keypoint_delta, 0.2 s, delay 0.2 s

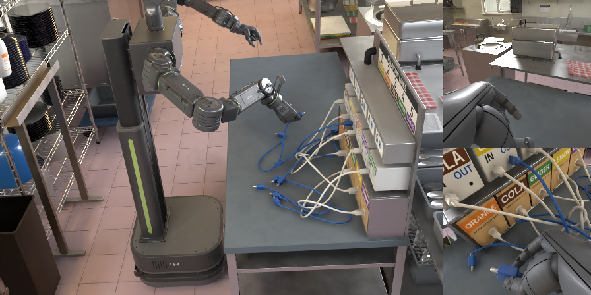R 201 1032 1743, 46 63 62, 48 42 -77, 3, tips 13 29 104, 13 52 105, 5 37 53, -9 35 47, -18 35 43. L 80 950 2282, 41 76 -50, -78 0 -63, 17, tips 13 -19 104, 13 -60 105, 5 -37 62, -8 -34 56, -18 -33 50. Base. Camera 1178, -5 55 83, 100 9 0

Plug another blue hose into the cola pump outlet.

R503465482540500469525498473t503525488i505474488m500500500r500500500l500500500 L500500500500500500500500500t500500500i500501500m500500500r500500500l500500501 B500500500
